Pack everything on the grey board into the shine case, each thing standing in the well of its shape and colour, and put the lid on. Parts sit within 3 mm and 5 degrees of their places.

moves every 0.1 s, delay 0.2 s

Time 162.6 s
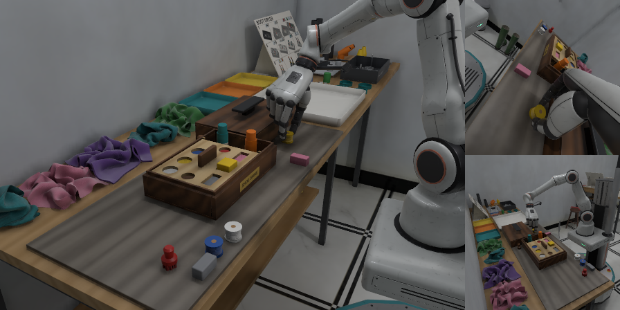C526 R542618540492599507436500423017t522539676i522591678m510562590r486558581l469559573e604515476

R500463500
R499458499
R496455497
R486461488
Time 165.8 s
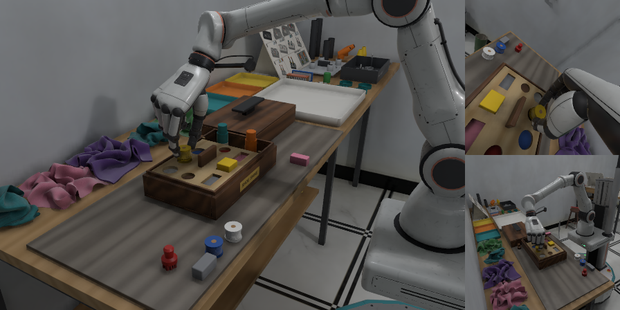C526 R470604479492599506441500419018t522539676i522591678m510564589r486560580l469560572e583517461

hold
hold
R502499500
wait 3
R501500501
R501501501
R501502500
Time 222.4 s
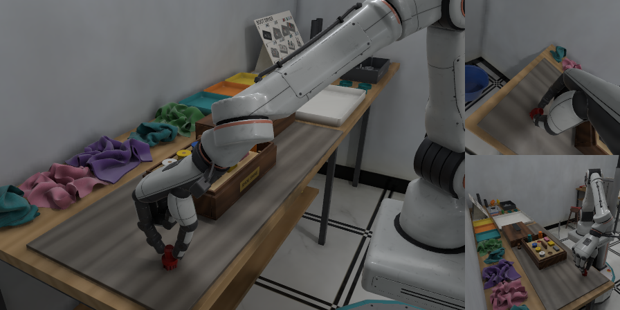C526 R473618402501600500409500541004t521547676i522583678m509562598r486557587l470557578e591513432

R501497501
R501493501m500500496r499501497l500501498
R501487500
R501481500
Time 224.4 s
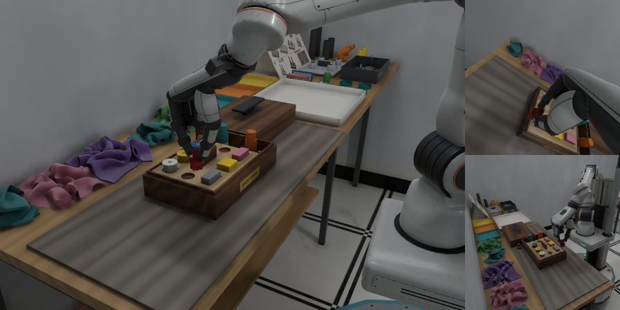C526 R485587447500600499420501560005t521547676i522583678m510564592r486560582l469559574e615508444

R513500548501507500500
R513499547501507499500
R512499546502507499500
R512499546502507500500
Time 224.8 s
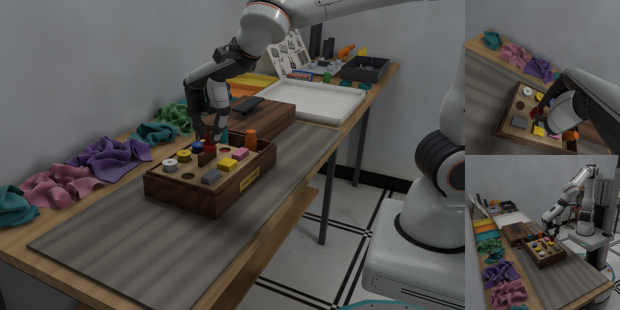C526 R490588467501600499426501568005t521548676i522583678m510564592r486560582l469559574e620508445

R512500546501507500500
R512501545501507500500
R510508538501506500500
R507517527501504500500
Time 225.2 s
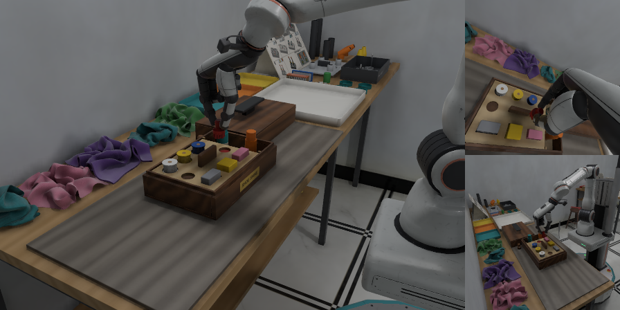C526 R495588487501600499434501575005t521548676i522583678m510564592r486560582l469559574e620508444

R504523515
R502523506502501500500
R501519501
R501514500
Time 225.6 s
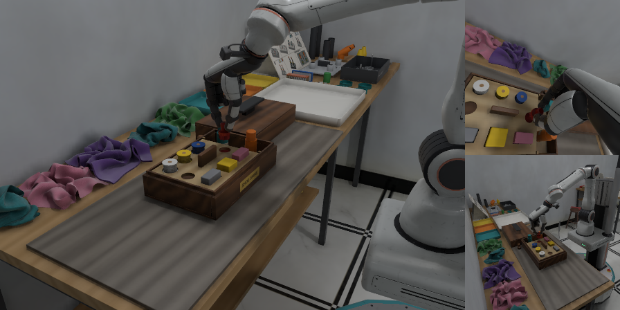C526 R497597495501600500437501577005t521548676i522583678m510564592r486560582l469559574e618508445

R501507500
R501502500
hold
hold
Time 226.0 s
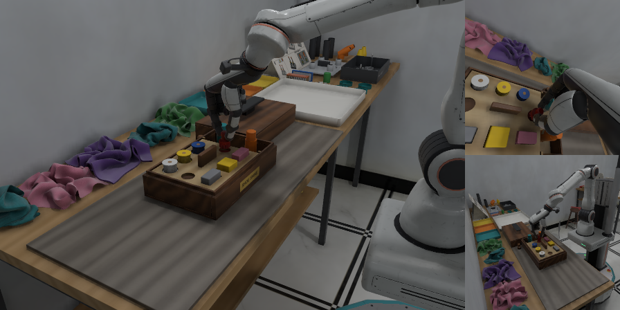C526 R498600495501600500437500577005t521548676i522583678m510564592r486560582l469559574e617508445

R500500500
R500502501
R501503501
R501503501
R501502501
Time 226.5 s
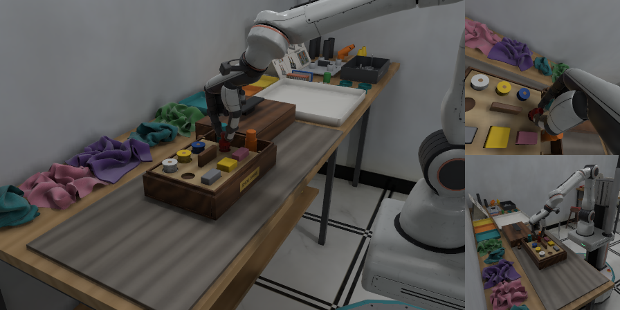C526 R497601495501600500437500577005t521548676i522583678m510564592r486560582l469559574e617508445

R501502501
hold
hold
R500500500
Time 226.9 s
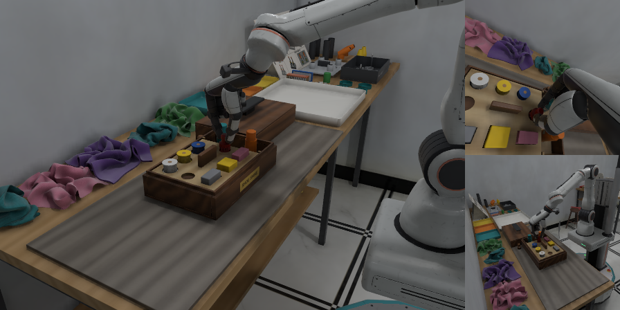C526 R498602495501600500437500577005t521548676i522583678m510564592r486560582l469559574e617508445

R500501500
R501501500
hold
R501501501
R501502501
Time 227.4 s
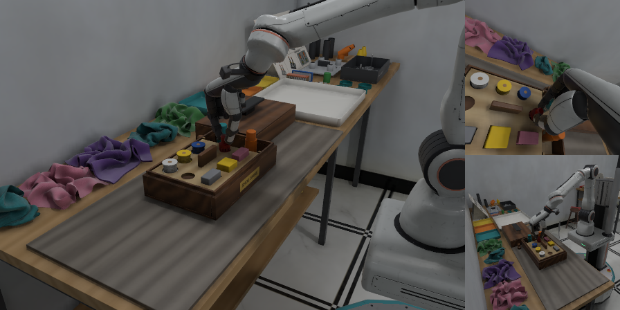C526 R497603495501600500437500577005t521548676i522583678m510564592r486560582l469559574e617508445

R501502500
R501501500
R500501500
hold
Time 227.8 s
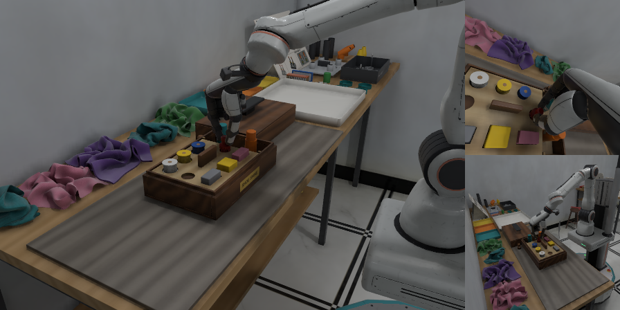C526 R498604495501600500437500577005t521548676i522583678m510564592r486560582l469559574e616508445

R501500500
R501500500
R501501500
hold
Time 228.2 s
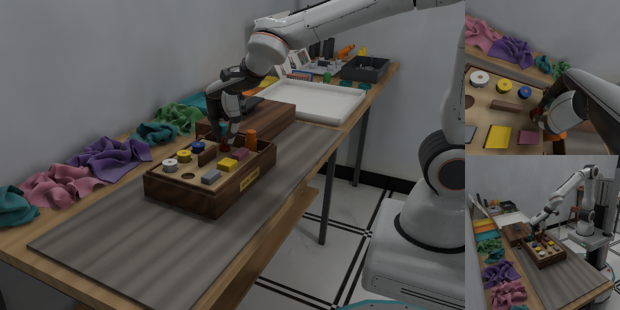C526 R498604495501600500437500577005t521548676i522583678m510564592r486560582l469559574e616508445

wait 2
Rt500503499i500497499
Rt500499500i500499500
Ri500501500
Rt500499500i500502500
Rt500498500i500503500
Rt500497500i499503500
Rt500495500i499506500m500500503r500498504l500499502
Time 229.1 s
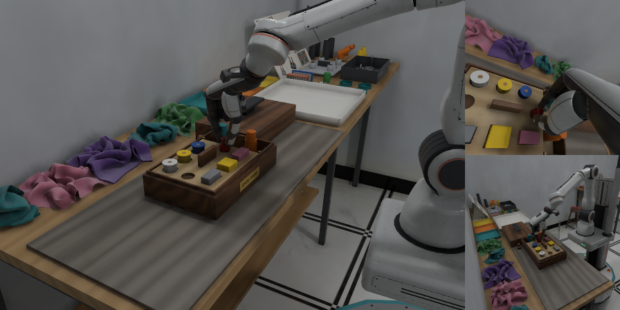C526 R498605495501600500437500577008t521545676i522585678m510564592r486560582l469559574e616508445

Rt500498500r500497505
Rm500497507r500496506l501498508
Rm499499505r500497505
Rr500500503l500500504
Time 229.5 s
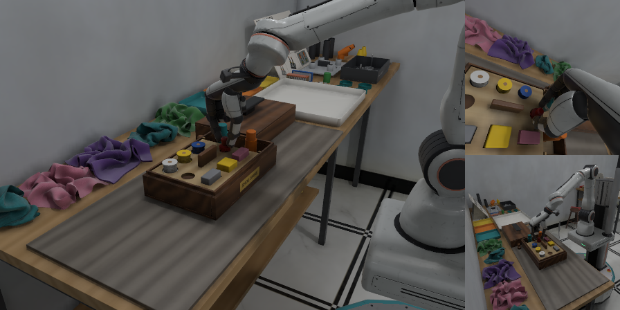C526 R498605495501600500437500577014t521542676i522591678m510563596r486557587l469557577e616508445

Rm499500503r500500503l500500503
Rm500500503
Rm500500503r500500503
Rm500500503r500501502l501499501
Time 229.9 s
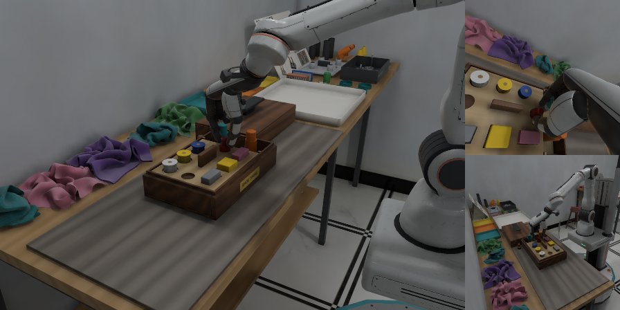C526 R498605495501600500437500577014t521542676i522592678m509562601r486556592l469556584e616508445

R500497501m500500503
R500493501m500500503r500501501
R501488500
R501481500
R499475502500501499500
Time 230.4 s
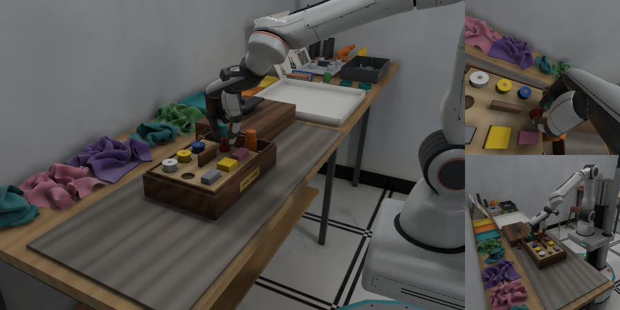C526 R497603495501600500437500577013t521542676i522592678m509561604r486557593l470555584e617508445

R495471505502504498500m500500501
R488476511504507496500
R480487516505510493500
R475497520506513491500
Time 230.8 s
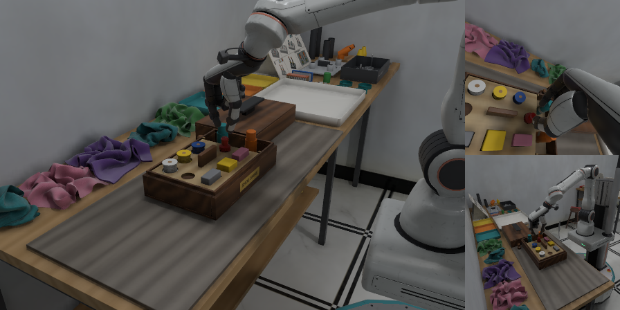C526 R495591498503600503441499581013t521542676i522592678m509561605r486557594l470555584e614508446

R473502522507514491500
R473502523507514491500
R474503523506513490500
R475503523506513490500
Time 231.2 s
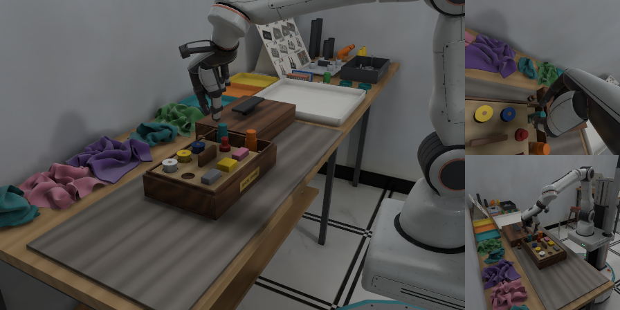C526 R485590507518598509459499591013t521542676i522592678m509561605r486557594l470555584e591512450

R475503522505513490500
R477503520504511491500
R481503518504510492500
R483502517504509493500
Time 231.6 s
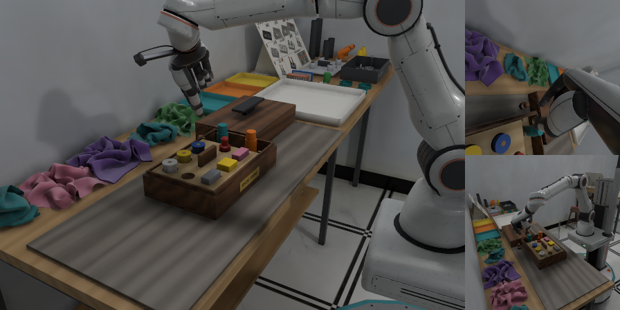C526 R475590516533594511477497597013t521542676i522592678m509561605r486557594l470555584e566525456

R485503516503508493500
R489507514502507494500
R493510512501506495500
R494510512501506495500
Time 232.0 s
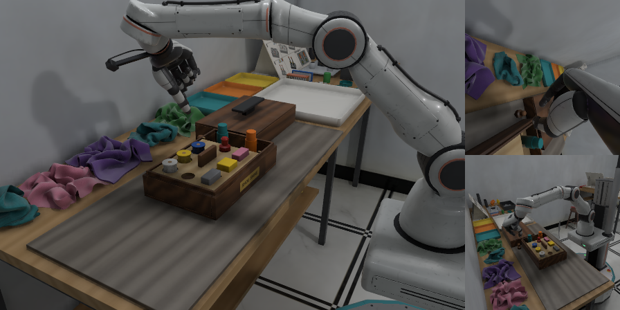C526 R469591522543590510488495599013t521542676i522592678m509561605r486557594l470555584e549543460

R498513510501505495500
R505521507500503496500
R511523505500502498500
R513522504
